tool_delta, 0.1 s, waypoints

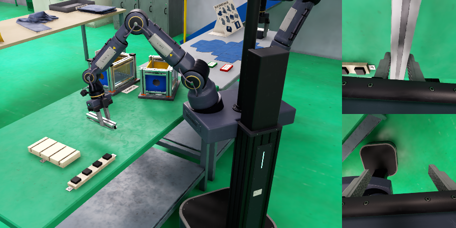R 462 537 1843, 0 100 0, 92 0 38, 110. L -305 800 1365, 21 97 -16, 61 0 79, 30. Base. Camera 888, 0 49 87, 100 0 0

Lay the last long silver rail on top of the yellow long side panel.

R500501500500500500500 L505518489500500499490 B500500500
